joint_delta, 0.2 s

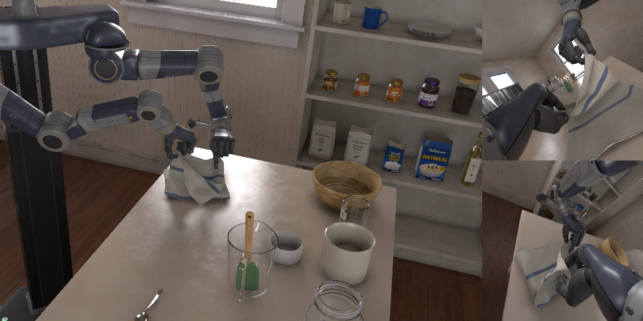R joints -71 61 21 52 9 -85 -48, 287 359 113, 0 0 -100, -25 97 0, 0, tips 18 38 106, 19 51 108, 6 45 62, -10 43 56, -22 42 51. L joints 67 89 146 74 -85 -114 -164, 281 494 59, 62 -30 -72, -65 31 -69, 0, tips 14 -41 123, 17 -52 125, 7 -45 62, -10 -43 56, -22 -41 51. Torso joints 658. Camera 1602 -218 904, -75 46 -48, 48 87 7

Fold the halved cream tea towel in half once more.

R511512498482510487475501t503523484i505479483m500500501r500500500l500500500 L501500500500500499500500t507463477i509540473m500501501r500500500l501500500
